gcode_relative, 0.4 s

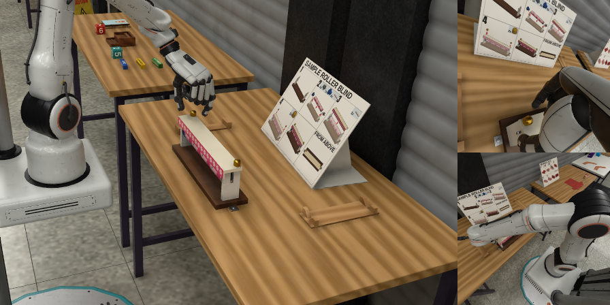R 517 170 149, -3 1 -100, 71 -70 -3, 38, tips 21 26 176, 21 107 178, 9 63 102, -14 58 91, -31 56 82. Base. Camera -97 -1379 879, 38 79 -47, 91 -41 5

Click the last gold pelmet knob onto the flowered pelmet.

G91 G1 X0.3 Y-1.1 Z6.3 A0.0 B0.0 C0.0 S37.9
M100 (ring) 0.0 -0.8 1.8
M100 (little) -0.1 0.1 1.8
